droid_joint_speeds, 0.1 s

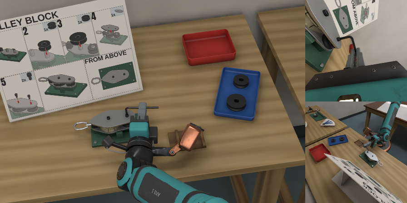R joints 41 -2 129 -133 49 -126, 488 -538 936, 26 -97 0, 0 0 100, 4. Base. Camera 154 231 1877, 25 -63 -74, -95 -30 -6

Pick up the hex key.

[0.18, -0.02, 0.03, -0.74, -0.21, 0.54, 1.00, 0.000, 0.000, 0.00]
